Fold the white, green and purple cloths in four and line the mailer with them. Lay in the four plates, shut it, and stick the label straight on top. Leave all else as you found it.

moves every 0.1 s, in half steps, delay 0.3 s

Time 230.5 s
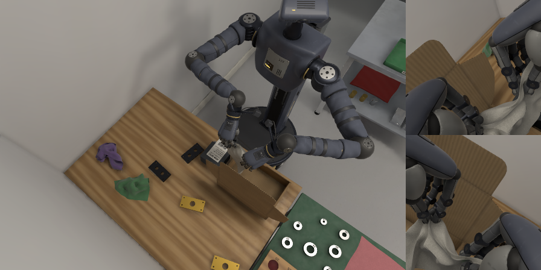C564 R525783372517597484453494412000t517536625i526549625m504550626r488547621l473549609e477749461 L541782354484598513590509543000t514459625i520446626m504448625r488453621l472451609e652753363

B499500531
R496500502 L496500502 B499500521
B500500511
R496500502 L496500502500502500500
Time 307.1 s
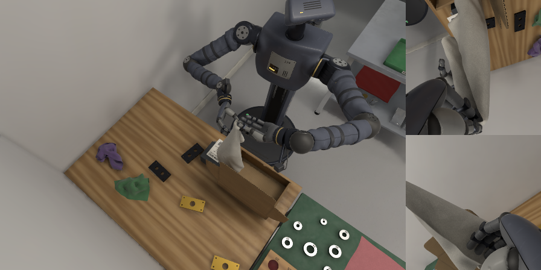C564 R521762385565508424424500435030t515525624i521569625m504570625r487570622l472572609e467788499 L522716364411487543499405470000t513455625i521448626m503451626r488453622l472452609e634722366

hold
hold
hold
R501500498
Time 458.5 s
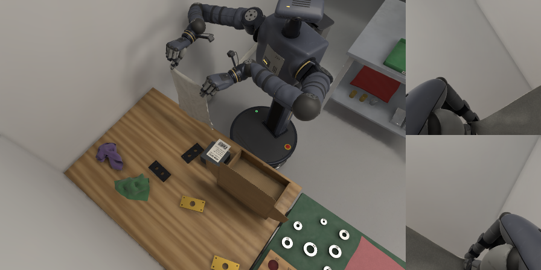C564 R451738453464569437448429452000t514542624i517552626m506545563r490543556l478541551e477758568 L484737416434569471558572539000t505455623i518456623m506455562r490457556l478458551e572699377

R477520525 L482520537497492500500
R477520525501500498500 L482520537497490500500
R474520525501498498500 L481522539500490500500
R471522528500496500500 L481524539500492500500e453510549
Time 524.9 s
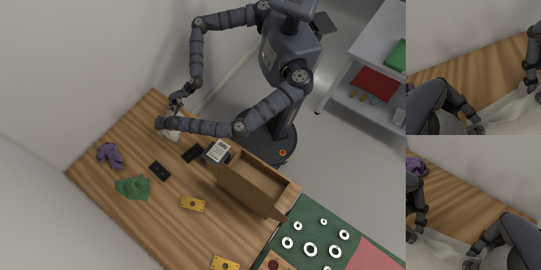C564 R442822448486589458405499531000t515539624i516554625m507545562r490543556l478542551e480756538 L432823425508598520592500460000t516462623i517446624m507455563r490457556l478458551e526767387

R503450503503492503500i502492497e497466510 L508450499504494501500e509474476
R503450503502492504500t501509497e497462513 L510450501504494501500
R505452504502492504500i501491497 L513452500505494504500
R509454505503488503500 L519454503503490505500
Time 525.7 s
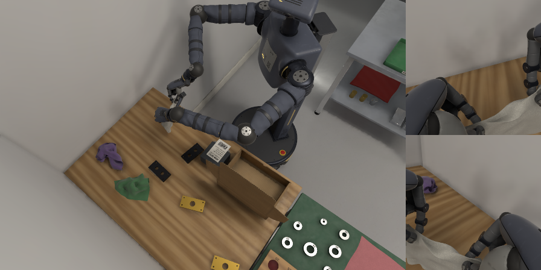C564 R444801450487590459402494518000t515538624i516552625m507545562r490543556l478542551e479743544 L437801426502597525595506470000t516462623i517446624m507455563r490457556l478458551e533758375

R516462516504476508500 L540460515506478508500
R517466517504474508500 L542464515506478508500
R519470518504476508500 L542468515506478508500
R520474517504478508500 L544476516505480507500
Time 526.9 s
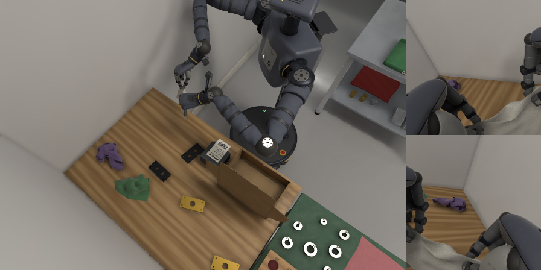C564 R458783460488591461407476471000t515538624i516552625m507545562r490543556l478542551e484732566 L464783435472591530596524515000t515462623i517446624m507455563r490457556l478458551e551754361

L503502500i503517493
hold
hold
Lt502483494
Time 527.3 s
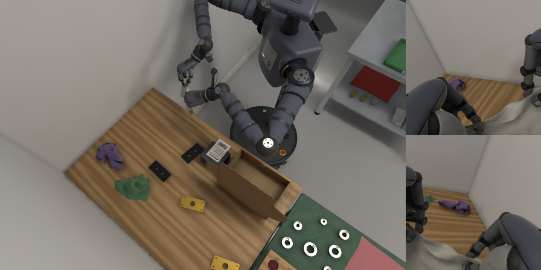C564 R460783461488591460409474467000t515538624i516552625m507545562r490543556l478542551e485732568 L467783437469591529595526519000t515462623i517446625m507455563r490457556l478458551e551755361

Li502517492
hold
hold
hold
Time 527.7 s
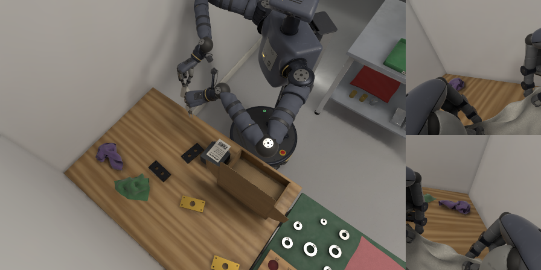C564 R460783461488591460409474468000t515538624i516552625m507545562r490543556l478542551e485732568 L467783437470591529595526519000t516462623i519446625m507455563r490457556l478458551e551755361

R500500500 Li496516493
hold
Li495514493
Lt503485494i492512494
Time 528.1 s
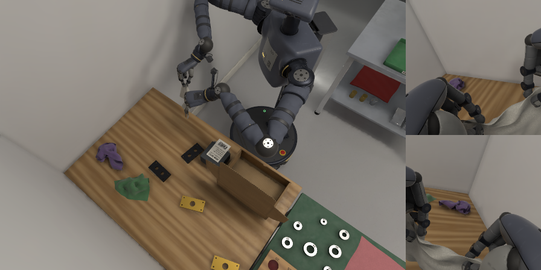C564 R460783461488591460409474468000t515538624i516552625m507545562r490543556l478542551e485732568 L467783437470591529595526519000t515460623i525449624m507455563r490457556l478458551e551755361

Rt501512496i502490496 Lt503485494
Rt501514495i502488495 Li496515493
Rt501516495i503486494 Li503517492
Rt501518494i503484493
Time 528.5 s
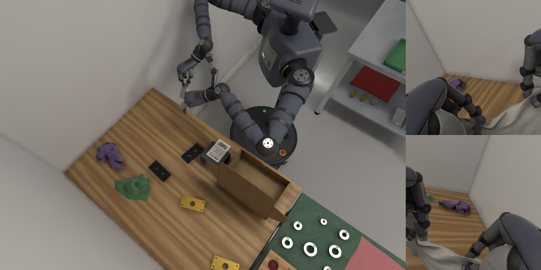C564 R461783461489591460409474467000t516538624i517552625m507545562r490543556l478542551e485732568 L467783437470591529595526519000t508459622i517448625m507455563r490457556l478458551e551755361

Rt501520493i503482492
Rt500520492i501480491
hold
Rt502521492
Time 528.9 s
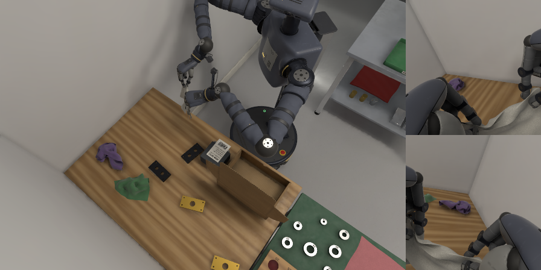C564 R461783461489591460409474468000t517539625i518553626m507545562r490543556l478542551e485732568 L467783437470591529595526519000t507460622i517448625m507455563r490457556l478458551e551755361

hold
hold
hold
Ri503479491
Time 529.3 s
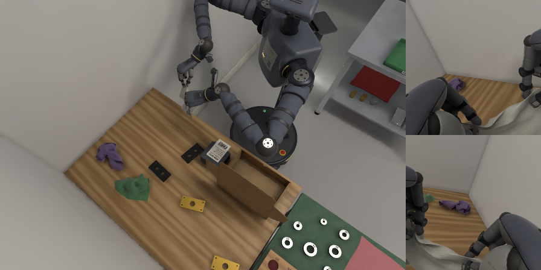C564 R461783461489591460409474468000t516539625i517553626m507545562r490543556l478542551e485732568 L467783437470591529595526519000t507460622i517448625m507455563r490457556l478458551e551755361

hold
hold
Rt502522491
hold
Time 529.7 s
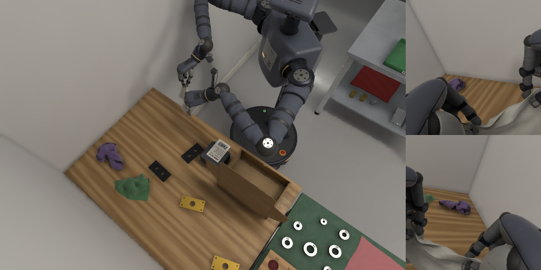C564 R461783461489591460409474467000t515538625i516552626m507545562r490543556l478542551e485732568 L467783437470591529595526519000t507460622i517448625m507455563r490457556l478458551e551755361

hold
hold
hold
hold
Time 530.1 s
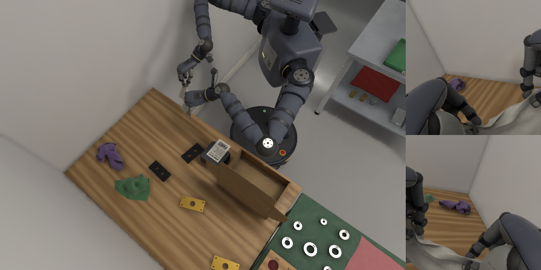C564 R461783461489591460409474467000t515538625i516552626m507545562r490543556l478542551e485732568 L467783437470591529595526519000t507460622i517448625m507455563r490457556l478458551e551755361

B500500505
B500500515
B500500527
L502500494 B500500537
R500500497 B500500546
R501500498 B500500555
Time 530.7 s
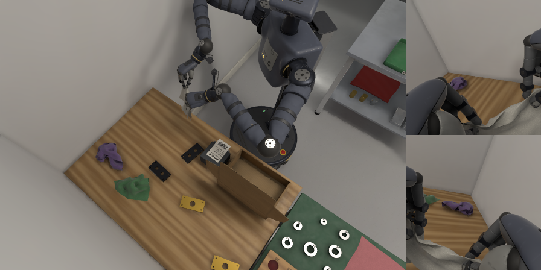C564 R462783456490591459410474464000t515538625i516552626m507545562r490543556l478542551e481732564 L469783432469591528594526523000t507460622i517448625m507455563r490457556l478458551e556755359

L503500497i503517492 B500500563
R500498500 B500500569
B500500574
B500500578
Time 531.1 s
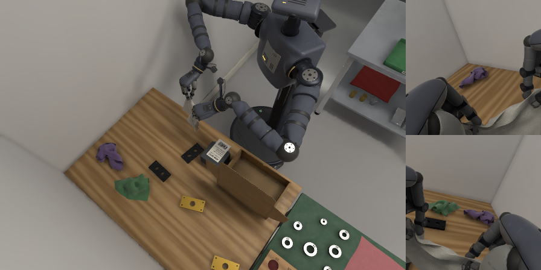C564 R469783435497591458417474450000t515538625i516552626m507545562r490543556l478542551e471732545 L480783413464591523589526537000t507460622i517448625m507455563r490457556l478458551e578755355

L503498497 B500500580
R502498501 B500500580
B500500579
L503500500 B500500577
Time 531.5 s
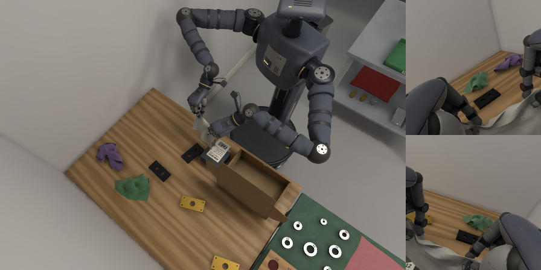C564 R485783407506591459431474432000t515538625i516552626m507545562r490543556l478542551e462732515 L501783389460591514578526557000t508460622i518448625m507455563r490457556l478458551e610755355

B500500573
B500500567
B500500560
R496498502 L500500500498500499500 B500500552
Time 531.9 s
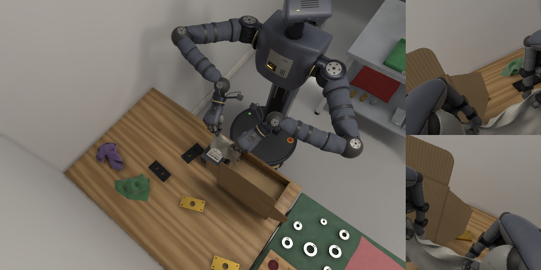C564 R508783385516591461448474418000t515538625i516552626m507545562r490543556l478542551e460732484 L527783370458591505563526573000t508460622i518448625m507455563r490457556l478458551e640755362

B500500543
B500500534
R495500503 L499500502 B500500523
B500500512
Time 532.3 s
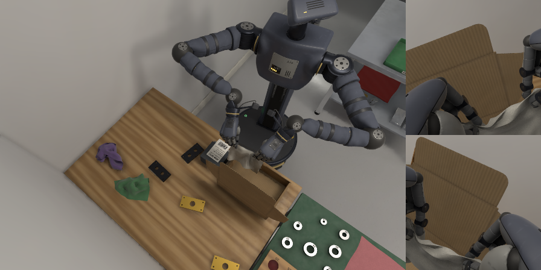C564 R526783372522591464462474411000t515538625i516552626m507545562r490543556l478542551e463732463 L547783361458591497550526582000t508460622i518448624m507455563r490457556l478458551e660755372

L499500502
hold
hold
hold
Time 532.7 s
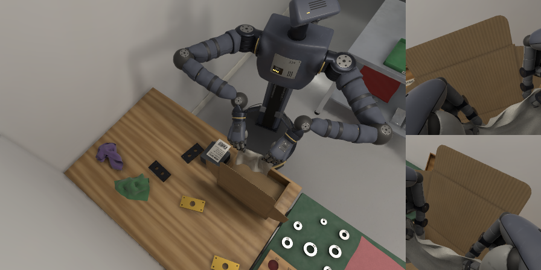C564 R531783370523591465466474409000t515538625i516552626m507545562r490543556l478542551e464732457 L553783359458591495547526585000t508460622i518448624m507455563r490457556l478458551e665755375

hold
R500500500 L500500500
hold
R503498503 L504500501
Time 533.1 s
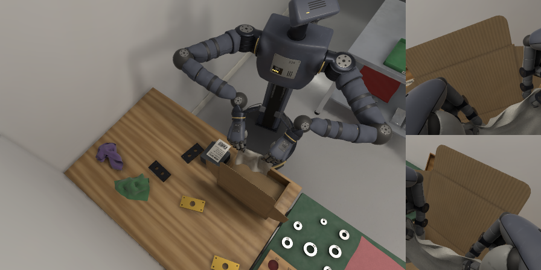C564 R531783370523591465466474410000t515538625i516552626m507545562r490543556l478542551e464732457 L553783359458591495547526585000t508460622i518448624m507455563r490457556l478458551e665755375

R510498506500502497500 L513498503500502497500
R525498511500504494500 L525498505498504493500
R537500513498504493500 L536498507496504492500
R542502515498506493500t502520492i504481492 L542500509498504490500
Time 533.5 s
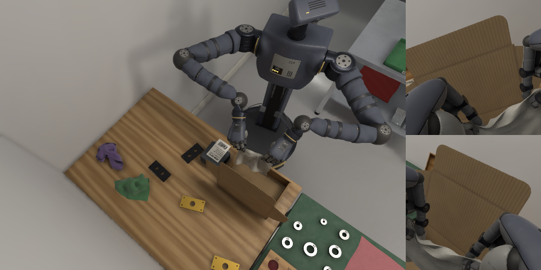C564 R532783370524591465465474410000t515538625i516552626m507545562r490543556l478542551e464733457 L554783360459591496547525584000t508460622i518449624m507455563r490457556l478458551e666755375

R543506518501506493500t502522491i504479490 L542502509496506489500
R541504516501506493500t502520492i504481492 L539502509496506489500
R540504515500506494500t502522491i504479490e518504473 L538502508498506490500t509484494
R537506515500506494500e520504473 L536504510498506493500
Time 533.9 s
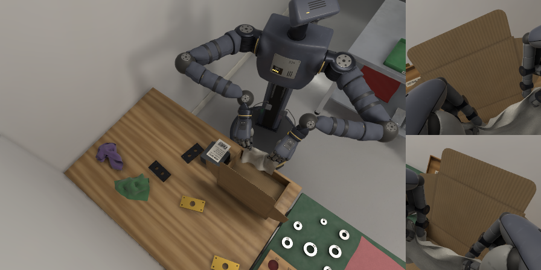C564 R541783373527589463460476411000t515538625i516552626m507545562r490543556l478542551e467735452 L562783361465594494552524582000t508460622i518449624m507455563r490457556l478458551e672753377

R537506515498506496500e525502471 L535506508498506496500
R535508517500508497500e526506469 L533508510500506497500
R533510517501508498500 L531510510501506498500
R533516517500506500500t501517494i502483494 L531516510501508498500
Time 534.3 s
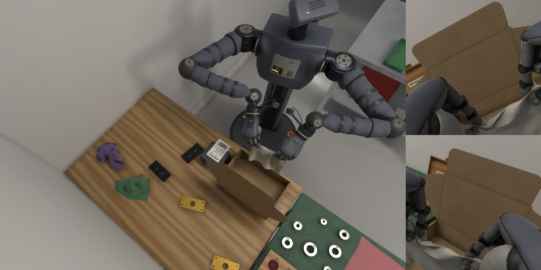C564 R549785376529587461455477414000t515539625i517553626m507545562r490543556l478542551e472736446 L569784363469595494557523579000t508460622i518449624m507455563r490457556l478458551e679751381

R531524519500506500500t501518493i503483493 L532524511501508498500
R531532519500508500500t501516494i503485494 L532532514500508500500
R530536517500508500500t501522493i503482493 L530538515500508500500
R522538514500506500500t502525491i504480491e529522475 L522540511500506500500
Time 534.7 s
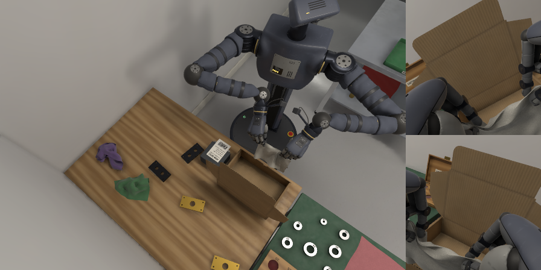C564 R556788380528587460450477416000t515537625i517551625m507545562r490543556l478542551e478739439 L576788366470595496561522576000t508460622i518449624m507455563r490457556l478458551e687752386

R515538510500504500500t501526490i503477489 L515542507500504500500
R508540506 L507542504500504500500e508504509
R502544501 L501542498
R497546497 L498544496
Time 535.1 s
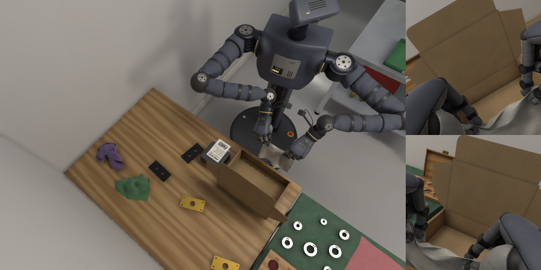C564 R562796382526587459447477419000t515538625i517552626m507545562r490543556l478542551e484745433 L581796368470595497564522573000t508460622i518449624m507455563r490457556l478458551e692754391

R494548495502500501500 L497548495
R492542491 L493542489
R491534489e497512503 L490536487
R486526483e496506505 L486528480
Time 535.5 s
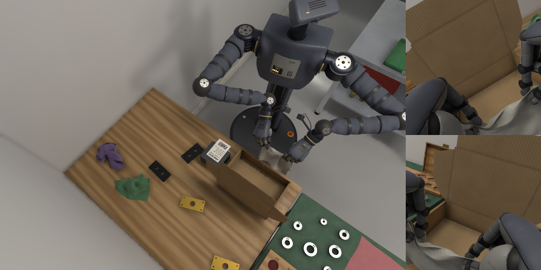C564 R562806382525588459446477419000t515539625i517552626m507545562r490543556l478542551e485752433 L581805368470595498565522573000t508460622i518449624m507455563r490457556l478458551e692756391

R479520475e491504508 L481522473
R473518470e488504511 L476520467
R472518466e488504511 L473518464
R470518464e485500511 L473518464
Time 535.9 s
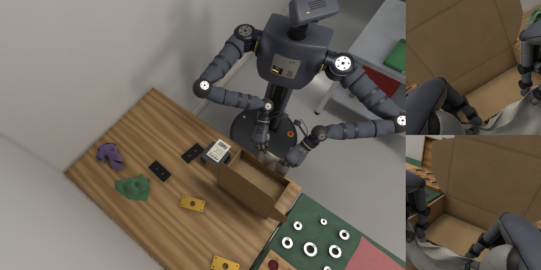C564 R559812378525588459446477419000t515539625i517552626m507545562r490543556l478542551e485754434 L578812364470595498565522573000t508460622i518449624m507455563r490457556l478458551e688760388

R470516467e489500509 L474518465
R472514468e491500508 L474516465
R473514467e492500506 L477516465
R472516466e492500506 L477518465
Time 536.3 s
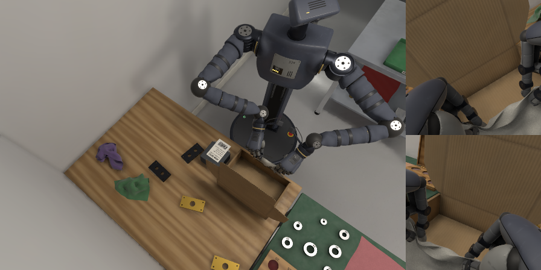C564 R553816371525588459446478419000t515539625i517552626m507545562r490543556l478542551e482754436 L572816356470595498565522573000t508460622i518449624m507455563r490457556l478458551e682762384

R472516468 L477518465
R473518470 L477518468
R473520470 L478520471
R475522471 L480522470
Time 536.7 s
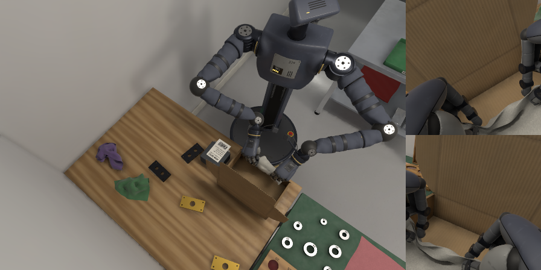C564 R548820364525588459446478419000t515539625i517552626m507545562r490543556l478542551e481755437 L567820349470595498565522573000t508460622i518449624m507455563r490457556l478458551e676764381

R478524471e504508498 L480524470
R478526471497500500500e504508498 L479524472
R478526471 L479526472497500500500
R478526473 L481528473
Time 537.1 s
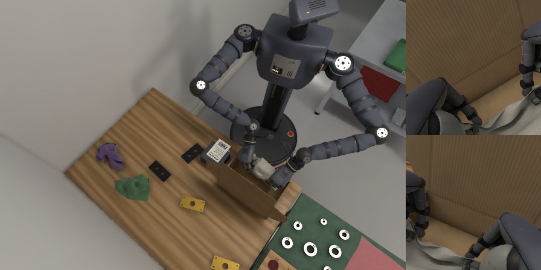C564 R543825358525588459446478419000t515539625i517552626m507545562r490543556l478542551e481757437 L562825343470595498565522573000t508460622i518449624m507455563r490457556l478458551e669767379

R478524476499500502500 L482528475
R483520480 L487522481499498502500
R489514488 L492514488
R495504493 L497506495
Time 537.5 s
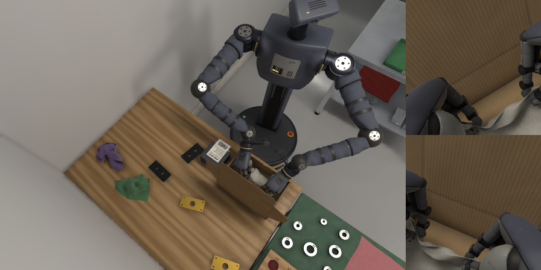C564 R539831352525587458446476419000t515539625i517552626m507545562r490543556l478542551e482760437 L557830337470595497565523572000t508460622i518449624m507455563r490457556l478458551e663770377

R497500497
Rt502523491i504478490
Rt501517495i502484494
Rt501513496i502487496
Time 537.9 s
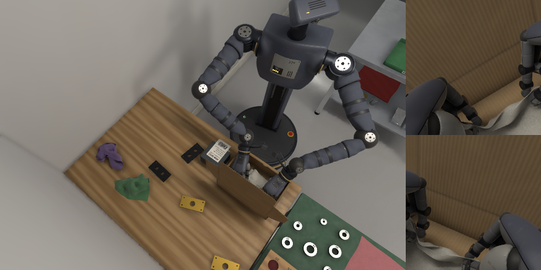C564 R537833350525587458446476419000t515539625i517552626m507545562r490543556l478542551e483762437 L556832336469595496564524573000t508460622i518449624m507455563r490457556l478458551e661771377

hold
R497500497 L500502497
R494502495 L497504495
R491508489499500502500t501516495i502486495 L491508489
R487512484t501518494i503484494 L487512484499502502500
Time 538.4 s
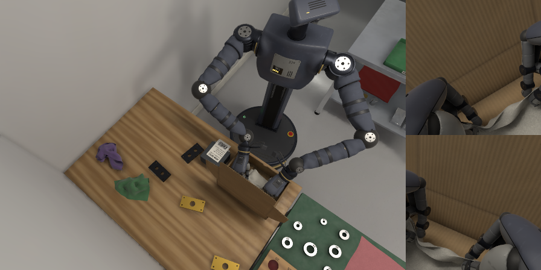C564 R537833350525587458446476419000t515538626i517552626m507545562r490543556l478542551e483762437 L556832335469595496564524573000t508460622i518449624m507455563r490457556l478458551e661771377

R486516480497500500500t501520493i503482493e507506495 L484516481e478502495
R486518480497500500500t501522491i503479491 L484518481496500502500e477506496
R486516483496500502500t500522492i500480492 L484516481495500503500
R486516486495500503500t500515495i500486495 L486518486495500503500
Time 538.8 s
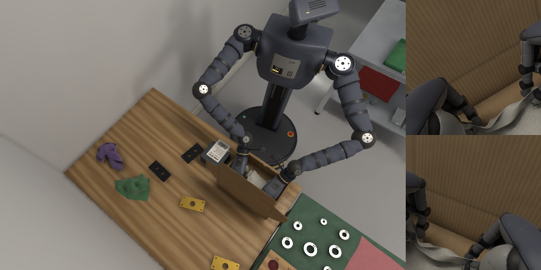C564 R534835347524587457447475419000t517538626i520552626m507545562r490543556l478542551e484763436 L554835332468595496565524572000t508460622i518449624m507455563r490457556l478458551e657772377

R489514488495500503500t500514496i501488496 L491514489
R494510492 L495512493497500503500
R498504496
hold
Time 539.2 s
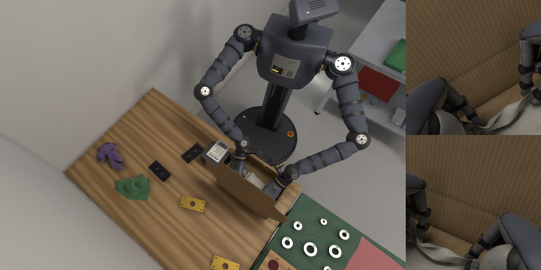C564 R532839343523586454447471420000t515538626i517552626m507545562r490543556l478542551e486766436 L550839329466594493564528572000t508460622i518449624m507455563r490457556l478458551e653775377

R500500500
Rt501514495
hold
hold
hold
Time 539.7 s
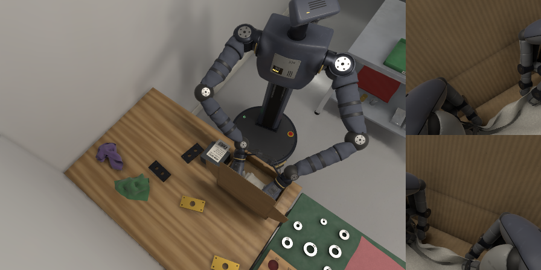C564 R531840342522586454447471420000t515538626i516552626m507545562r490543556l478542551e486767436 L550839328465594492564529571000t508460622i518449624m507455563r490457556l478458551e653776377

R500500500 L503500500
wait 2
R500500500
Rt501510496i502492497m500500502r500500501l500500501 Lt508489497i501511495m500500502r500501502l500501501
Rt500500498i500503499m500498507r500499504l500500503 Lt508501500i499499499m500501506r500502504l501502505
Rt500492499i499513500m500499507r500499506l501497506 Lt508511502i498488501m500501510r500502508
Rt499490499i497517500m500498508r500498508l501498504 Lt507513502i498485501r500501505l501502506
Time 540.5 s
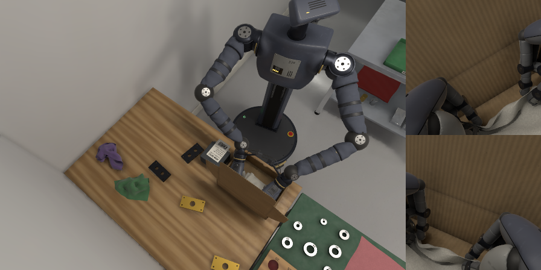C564 R531840342522586454447471420000t515537625i517552626m507545563r490543556l478542551e486767436 L550839328465594492564529571000t508460622i518448624m507455563r490457556l478458551e653776377

Ri498512500m500500503 Lt503511501i498487501m500500505l500501504
Rt500496500m500500502r500499503l500500502 Lt500505500i499495500r500500502l500501503
Rm500500502r500500502 Lt500501500r500500502
Rm500500502 Lr500500502
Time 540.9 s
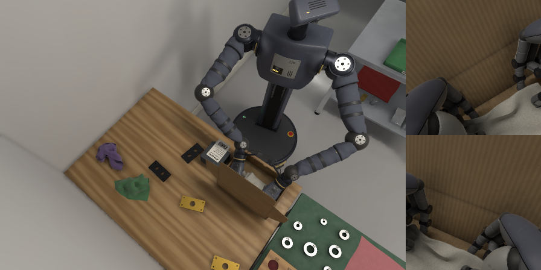C564 R531840342522586454447471420011t515528624i515566626m507543572r490541565l479539556e486767436 L551840328466594492564529571012t515472624i515434625m507456573r490459563l479461558e653776377

Rm500501502l500500502 Lr500500502
Ri500499500
Ri500499500
Rl501500500
L500500500
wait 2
R498492499 L500494497
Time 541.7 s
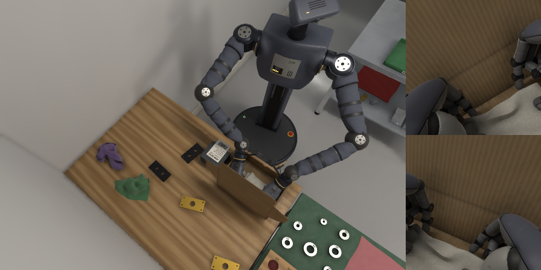C564 R531840342522586454447471420013t515527624i515566625m507544574r490541566l479539559e486767436 L551840328465594492564529571013t516473624i515433625m507456574r490459566l479461559e653776377

R497484497 L500484494
R494468498 L499468492
R494456498e488468498 L499454492
R497448503503502500500e486456498 L503448497503500497500
R502446510504500498500e484454500 L507448504507500495500
R504446514508500496500 L514448509508500494500
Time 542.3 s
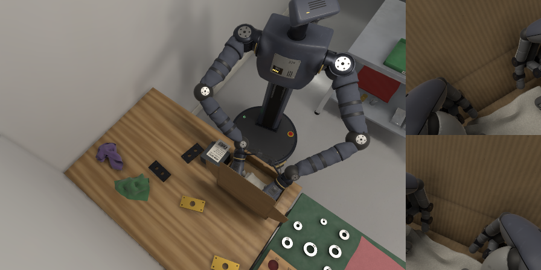C564 R531835342522586454447471420013t515527624i515566625m507544574r490541566l479539559e484763436 L550835327465593493564529571013t516473624i515433625m507456574r490459566l479461559e654772376

R504446517510500495500 L517448511508500494500
R506448521508500494500 L515450513508500494500
R506452524507500495500 L517452511505500494500
R503456524507500495500e487460510 L518452513505500494500
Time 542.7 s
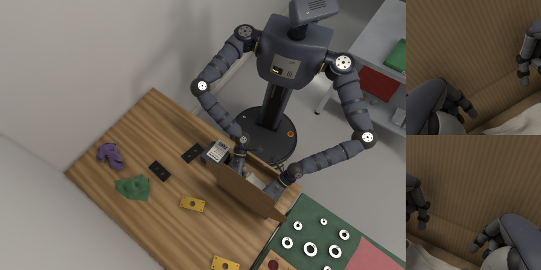C564 R531823344524587457446475419013t515527624i515566625m507544574r490541566l479539559e481753437 L553824328469595496564524573013t516473624i515433625m507456574r490459566l479461559e657762373

R504456527505500497500e485458511 L520452514505500497500
R501456530505500497500e481462516 L519454518505500497500e513484500
R502458535e480466520 L519458521504500495500e523474504
R499456536504500498500 L519456521503502497500e519464503
